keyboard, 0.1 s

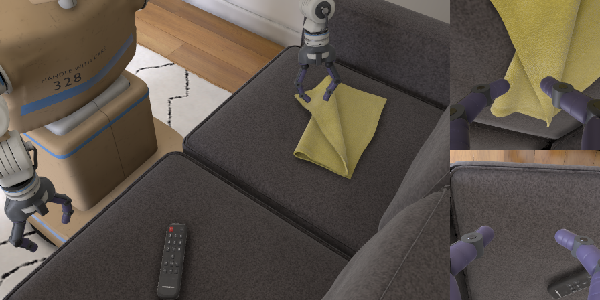R -355 804 475, 0 100 0, 62 0 78, 62, tips 0 -40 146, 0 39 147. L 231 850 902, 10 95 -29, 100 -10 1, 31, tips 0 24 146, 0 -24 146. Camera 942, -1 76 65, 100 1 0

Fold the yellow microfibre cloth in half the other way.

L> a6 f4 w18 i1 q3 j2 x1
